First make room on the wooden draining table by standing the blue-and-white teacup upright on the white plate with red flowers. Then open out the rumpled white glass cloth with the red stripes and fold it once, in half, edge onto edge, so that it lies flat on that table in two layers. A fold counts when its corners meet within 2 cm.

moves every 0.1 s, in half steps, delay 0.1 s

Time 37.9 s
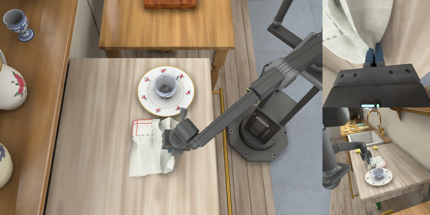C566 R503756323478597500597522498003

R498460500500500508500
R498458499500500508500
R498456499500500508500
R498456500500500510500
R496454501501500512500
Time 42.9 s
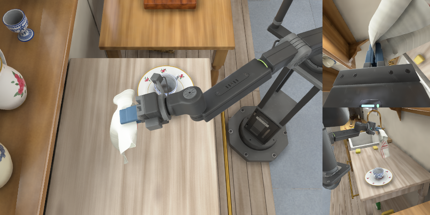C566 R469682322405529488529596503003

hold
hold
hold
hold
hold
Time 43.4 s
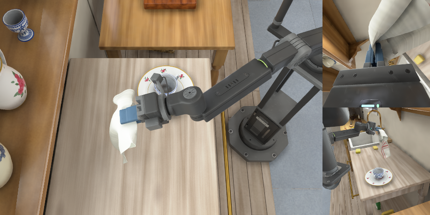C566 R469682322405529488529596503003

hold
hold
hold
hold
hold
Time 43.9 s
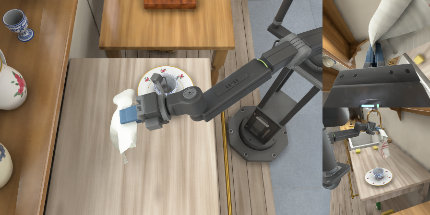C566 R469682322405529488529596503003

hold
hold
hold
R493508504500492500500
R488514509502484500500
R485518514502480500500
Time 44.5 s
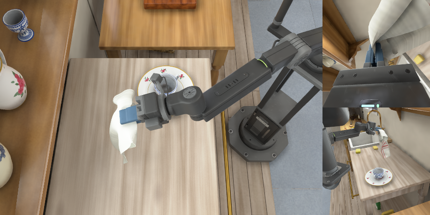C566 R469683322405529486529596504003

R487516513500482500500
R490518511500484498500
R494516510500484498500
R496516509500486500500
R498516507500490500500
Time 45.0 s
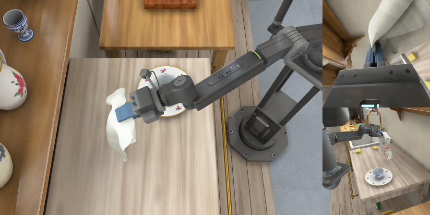C566 R466687325409530471529595509003

R499516504501492498500
R503514503501492498500
R505516503501492498500
R507516502501494496500
R506518501502496493500
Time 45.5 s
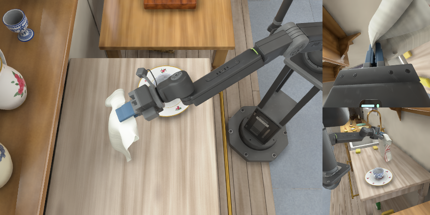C566 R466692327412532464529595512003

R508516498504496493500
R510516500504496491500
R512514499504498491500
R514510499504498493500
R518510498504500491500
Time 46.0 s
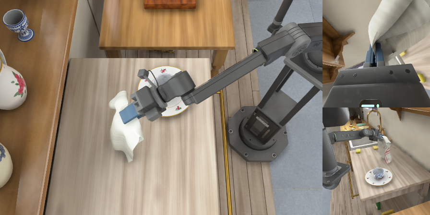C566 R469696327416538462535592515003

R520510497504500491500
R524512496506500490500
R523512494506500490500
R523512494503500489500
R524514496503502489500
